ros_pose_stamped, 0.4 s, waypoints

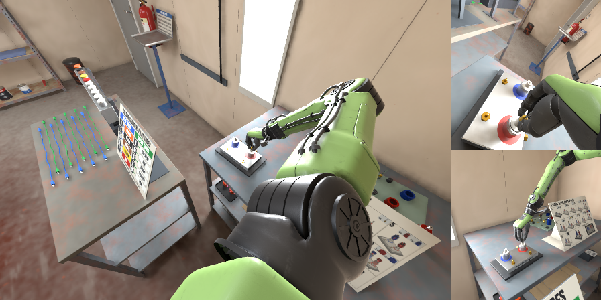R 342 -594 940, 0 0 -100, 97 -23 0, 4, tips 15 37 125, 24 57 125, 6 55 125, -10 42 59. Base. Head -52 50. Camera 97 -61 1599, 39 -51 -77, -79 -61 0
pose: {position: {x: 0.3418, y: -0.5936, z: 0.9400}, orientation: {x: -0.785, y: -0.619, z: 0.000, w: 0.001}}
gripper: {position: 0.0044}
thumb: {thumb_x: 0.0148, thumb_y: 0.0369, thumb_z: 0.1246}
index: {index_x: 0.0240, index_y: 0.0572, index_z: 0.1253}
middle: {middle_x: 0.0059, middle_y: 0.0555, middle_z: 0.1254}
ring: {ring_x: -0.0099, ring_y: 0.0420, ring_z: 0.0593}
base: {forward: 0.0000, left: 0.0000, turn_left: 0.000}
head: {pan: -0.909, tilt: 0.873}

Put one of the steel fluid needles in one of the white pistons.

pose: {position: {x: 0.3418, y: -0.5935, z: 0.9402}, orientation: {x: -0.785, y: -0.619, z: 0.000, w: 0.001}}
gripper: {position: 0.0196}
thumb: {thumb_x: 0.0147, thumb_y: 0.0281, thumb_z: 0.1246}
index: {index_x: 0.0239, index_y: 0.0657, index_z: 0.1252}
middle: {middle_x: 0.0059, middle_y: 0.0648, middle_z: 0.1253}
ring: {ring_x: -0.0099, ring_y: 0.0415, ring_z: 0.0617}
